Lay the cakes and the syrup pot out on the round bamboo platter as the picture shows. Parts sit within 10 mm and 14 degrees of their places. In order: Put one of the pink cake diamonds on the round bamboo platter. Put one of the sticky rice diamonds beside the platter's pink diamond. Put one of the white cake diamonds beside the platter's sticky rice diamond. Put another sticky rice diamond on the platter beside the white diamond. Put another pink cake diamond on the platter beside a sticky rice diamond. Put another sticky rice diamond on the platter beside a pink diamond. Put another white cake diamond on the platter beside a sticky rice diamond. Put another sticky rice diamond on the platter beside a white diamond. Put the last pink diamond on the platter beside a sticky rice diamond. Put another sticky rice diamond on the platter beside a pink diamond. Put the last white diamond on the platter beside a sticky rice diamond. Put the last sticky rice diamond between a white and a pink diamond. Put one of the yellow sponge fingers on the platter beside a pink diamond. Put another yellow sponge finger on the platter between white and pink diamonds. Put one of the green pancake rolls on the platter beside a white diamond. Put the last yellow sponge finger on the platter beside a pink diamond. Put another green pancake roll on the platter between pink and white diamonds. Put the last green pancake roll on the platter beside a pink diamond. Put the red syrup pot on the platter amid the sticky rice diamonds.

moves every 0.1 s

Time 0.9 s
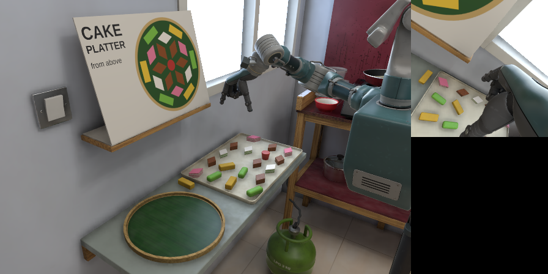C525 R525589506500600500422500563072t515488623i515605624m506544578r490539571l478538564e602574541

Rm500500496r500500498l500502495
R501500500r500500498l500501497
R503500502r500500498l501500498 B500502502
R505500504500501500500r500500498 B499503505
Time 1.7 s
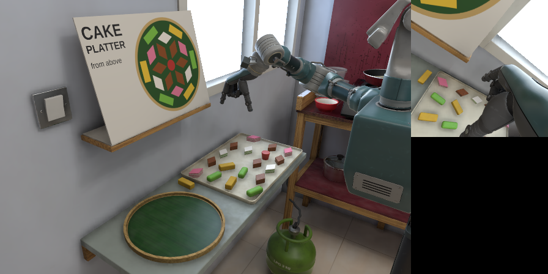C525 R525589507500600500422500563072t515488623i515606624m506544575r490540567l479539560e603574540

R514499517500503500500 B498511515
R516499519500504500500 B498512517
R517500521500504500500 B497513518
R519500523500504500500 B497514519
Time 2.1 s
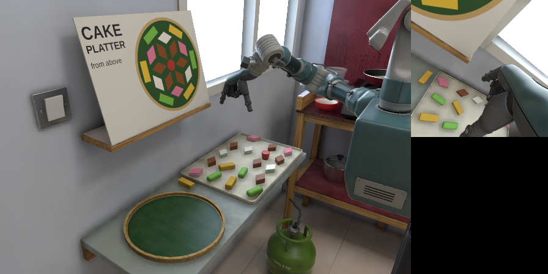C525 R525589506500600500423500563072t515488623i515606624m506544575r490540567l479539560e604575538

R520500525500504499500 B497514521
R520499526500504499500 B497515522
R521499527500504500500 B496516522
R522499527501504500500 B496516522
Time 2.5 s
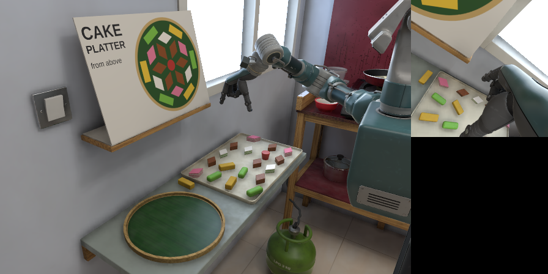C525 R525589506500600500422500563072t515488623i515606624m506544575r490540567l479539560e605576535

R523500527501505500500 B496516523
R522500528500505500500 B497516524
R522500528500504500500 B497516523
R521499527500504500500 B497516523
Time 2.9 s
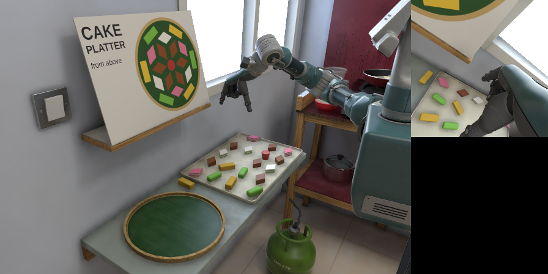C525 R525589506500600500422500563072t515488623i515606624m506544575r490540567l479539560e607578531

R521499527500505500500 B496516522
R521499525500505500500 B497515521
R520499524501504500500 B497514520
R518499523501503500500 B497513519
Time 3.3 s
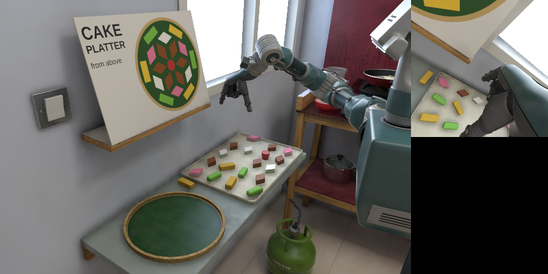C525 R525589506500600500422500563072t515488623i515606624m506544575r490540567l479539560e610579525

R516500521500503500500 B497512518
R516500518500503500500 B498511516
R514499517500503500500 B498510514
R512499515500503500500 B498509512
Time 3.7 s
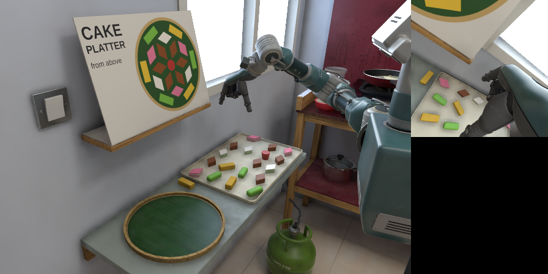C525 R524589505500600500422500563072t515488623i515606624m506544575r490540567l479539560e611579521

R510499512 B498508511
R508499508501502500500 B499506509
R506499506 B499504506
R504500504 B500503503
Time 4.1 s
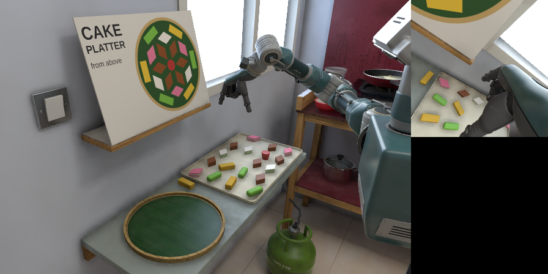C525 R524589505500600500422500563072t515488623i515606624m506544575r490540567l479539560e612579518

hold
hold
hold
hold
R502501501t500505501i500496501
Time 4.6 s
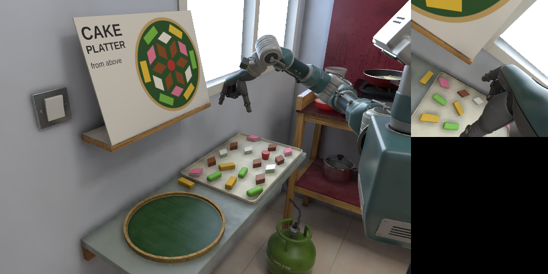C525 R524589505500600500422500563072t515488623i515606624m506544575r490540567l479539560e612579518

R503503504t500510502i500490502
R505506510500501500500t500512501i500489501
R507509515t500513500i500487500
R510512522500502500500t500510500i500489500
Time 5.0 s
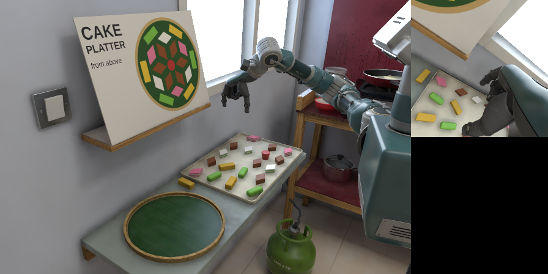C525 R526592510500600500423500563051t515501625i515592625m506544575r490540567l479539560e617580518

R511515527500503500500t500511500i500488500
R513517533500504500500t500502500i500498500
R514519536500505500500t500511499i500490499m500500498r500500498l500501499
R516522539501506501500t499500500i500498500m500500499r500500499
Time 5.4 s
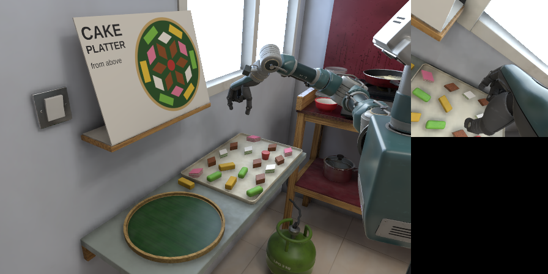C525 R531599524500600500426500568037t515511625i515582625m506544574r490540566l479539560e627580517

R516524539501506501500t500503500i500497500
R517524539500506500500t500507500i500492500
R516522538500506500500t502521497i502479497m500500498r500500497l500500498
R514520534501505500500t500501500i500501500m500500501r500500501l500499501
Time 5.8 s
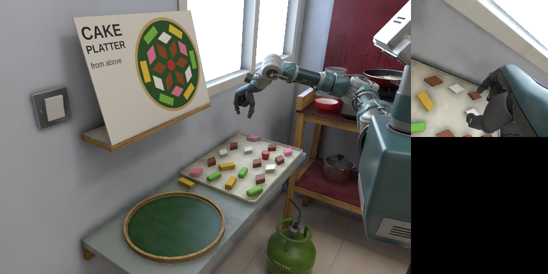C525 R537610542500600500433500574020t516521624i516569625m506544573r490540565l479540558e635580515

R512517529501503500500r500500501
R510513523500502500500
R508510518500502500500i499504500
R505507512
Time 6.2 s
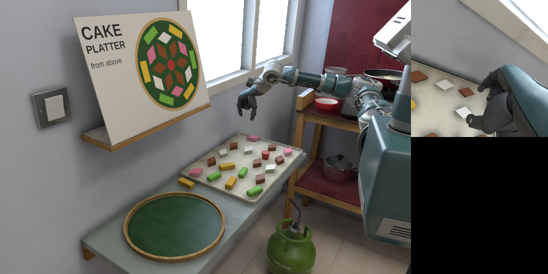C525 R541616552500600500435501576029t515516625i515577625m506544574r490540566l479539560e638579515

R503504507
R502502502
hold
hold
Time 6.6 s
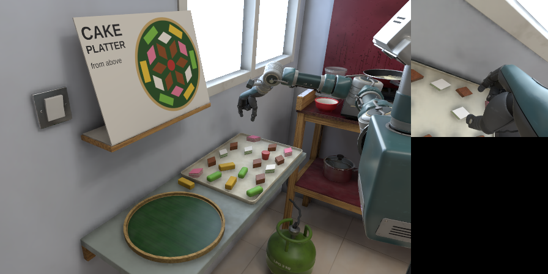C525 R542618555500600500436500577030t515516625i515578625m506544574r490540566l479539560e638579514

hold
hold
hold
R500498497
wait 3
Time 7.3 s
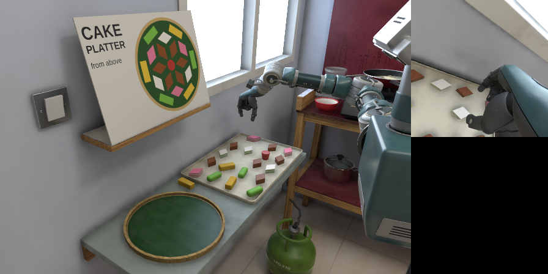C525 R542618555500600500436500577030t515516625i515578625m506544574r490540566l479539560e638579514

R502500501
R503501505500501500500
R505504510
R506506515500501501500
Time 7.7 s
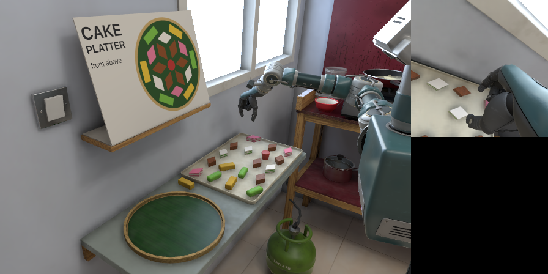C525 R543619558500600500436500577030t515516625i515578625m506544574r490540566l479539560e638579514

R509509521501502501500
R511511526501504500500
R514515533500505500500
R515518538500505500500
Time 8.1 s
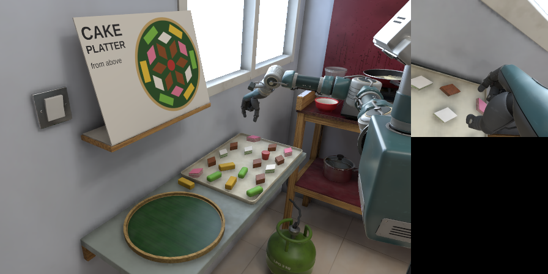C525 R548625572500600500441500581030t515516625i515578625m506544574r490540566l479539560e637580515

R516520541501506500500
R516521541501506500500
R515523538501505500500
R514526533501504501500
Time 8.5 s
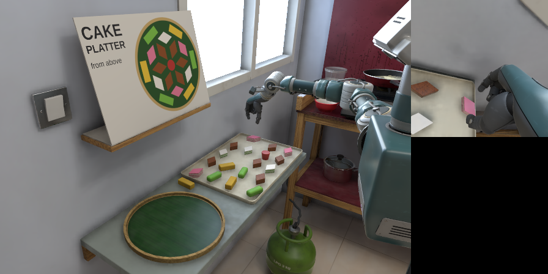C525 R554635590500600500447500585030t515516625i515578625m506544574r490540566l479539560e632583516

R511527525501503501500
R508526516501502500500
R503523508
R501520502
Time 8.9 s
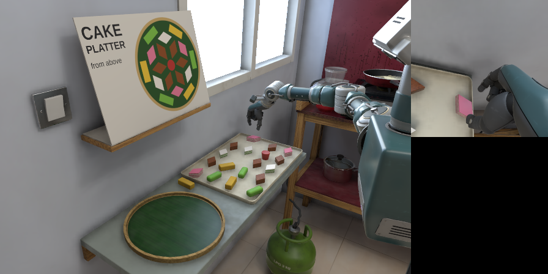C525 R556646597500600500449500586030t515516625i515578625m506544574r490540566l479539560e627586517

R501514499
R502508498
R501503498
hold
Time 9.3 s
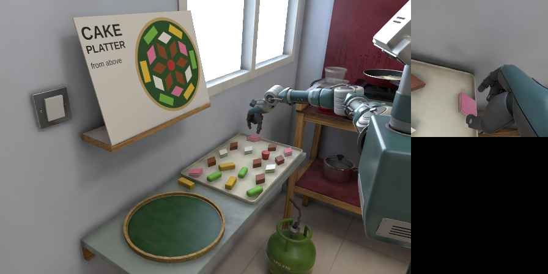C525 R556650597500600501449499586030t515516625i515578625m506544574r490540566l479539560e627587517

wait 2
R501500498
R501502498
R501504498
R500507499
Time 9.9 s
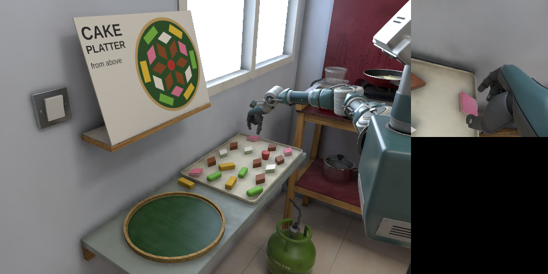C525 R556651596500600501449499586030t515516625i515578625m506544574r490540566l479539560e627588517

R501510499e493502502
R501512499
R501512500500499500500
R500513500
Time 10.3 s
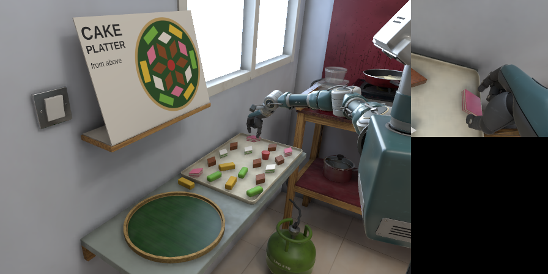C525 R557657597500600500449500586030t515516625i515578625m506544574r490540566l479539560e625589517

R500511499
R501508498
R502505498
R501503498
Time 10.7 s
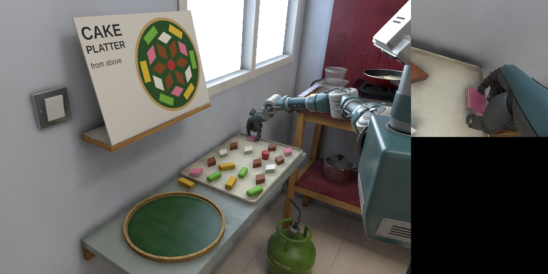C525 R557661597500600500449500586030t515516625i515578625m506544574r490540566l479539560e623590517

hold
R500500498
hold
hold
Rt500504500i500497500
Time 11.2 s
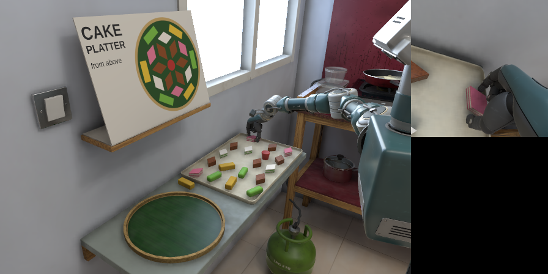C525 R557661597500600500449500586030t515516625i515578625m506544574r490540566l479539560e623590517

Rt500506500i500495500
Rt500506500i500495500
Rt500505500i500495500
Rt500504500i500495500
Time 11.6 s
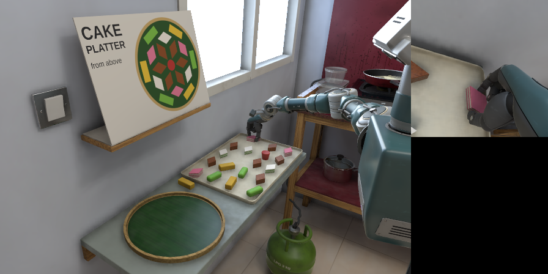C525 R557661597500600500449500586020t515523625i515572625m506544574r490540566l479539560e623590517

Rt500504500i500495500
Rt500505500i500498500
Rt500503499i500497499m500500499l500500499
Rt501505499i501494499m500500497r500500497l501501498
Rl501500497
Rt500506499i500493499m500500497r500500497l501500497
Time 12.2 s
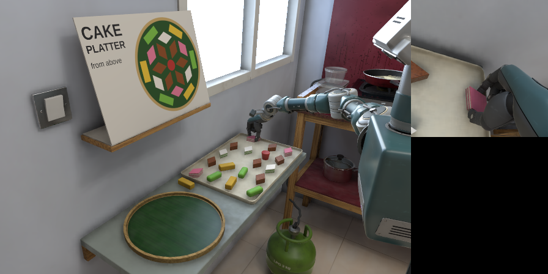C525 R557661597500600500449500586018t515524625i515570625m506544572r490540564l479539558e623590517

Ri500494499m500500497r500500497
Rm500500497r500500497l500501498
R501498498m500500497r500501498
R500495498
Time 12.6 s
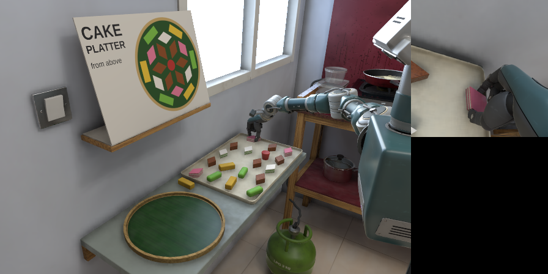C525 R557661597500600500449500586018t515524625i515570625m506544568r490540561l479540555e623590517

R500491497m500500498r500501499l500501499
R500485497
R499481497
R497480493
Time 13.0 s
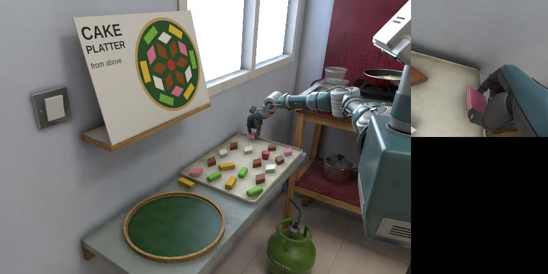C525 R556657597500600500449500586018t515524625i515570625m506544566r490541560l478541554e625589517

R494482488
R489484480
R484487473
R479491465
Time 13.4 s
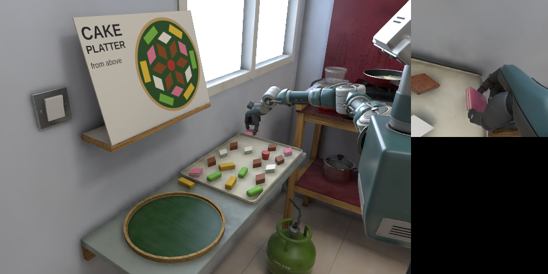C525 R552650589500600501449499586018t515524625i515570625m506544566r490541560l478541554e629586516

R476495461499501500500
R474498458
R473500456500501500500
R474499456
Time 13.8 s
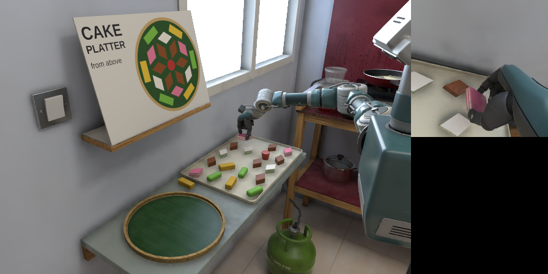C525 R542649574500600500450500586018t515524625i515570625m506544566r490541560l478541554e629585516

R475498457
R474497457499501500500
R472498454
R472499453500501500500
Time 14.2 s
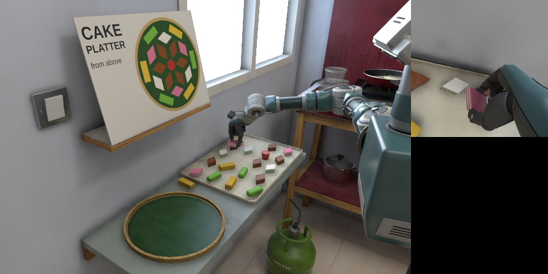C525 R531648556500600500451500587018t515524625i515570625m506544566r490541560l478541554e624588517

R473500453500501500500e479506502
R475499454
R475498454500501500500
R475498454
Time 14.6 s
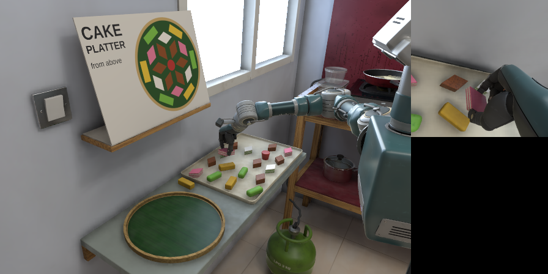C525 R519648533499600500453500588018t515524625i515570625m506544566r490541560l478541554e615591517

R473498455500501500500
R473499456
R474500456500501499500
R474501455500502499500
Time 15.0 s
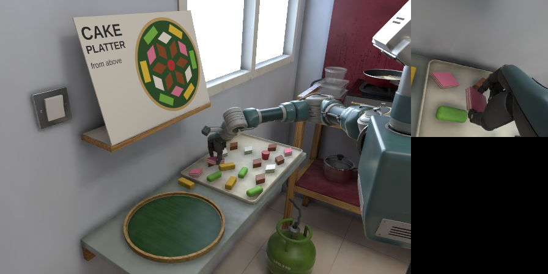C525 R507648514500600500454500589018t515524625i515570625m506544566r490541560l478541554e600596515

R473500455
R472500456
R472500457500501500500
R473501456
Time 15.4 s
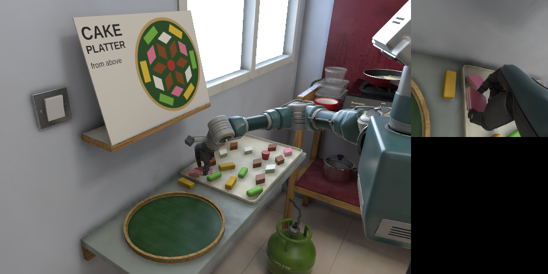C525 R496648495500600500456500590018t515524625i515570625m506544566r490541560l478541554e583600510

R474502455500501500500
R475501456
R477501459
R480503465e471495481
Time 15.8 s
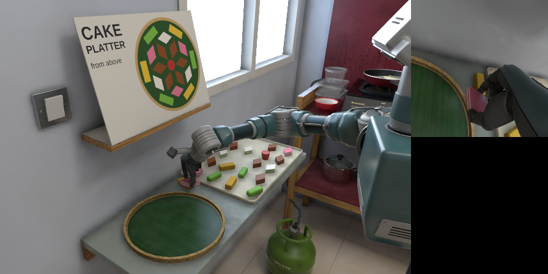C525 R485649477500600500456500590018t515524625i515570625m506544566r490541560l478541554e566603500

R484505471e476492484
R488508479
R493511485
R497509492
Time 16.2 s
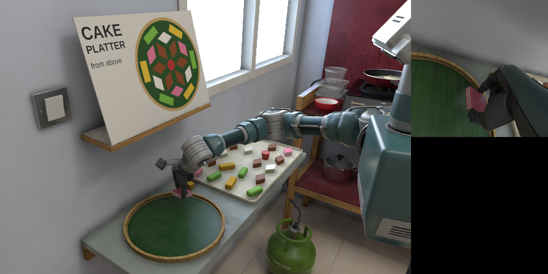C525 R479653467500600500456500590018t515524625i515570625m506544566r490541560l478541554e559602494

R499506496
R500503498
hold
hold
R500500499
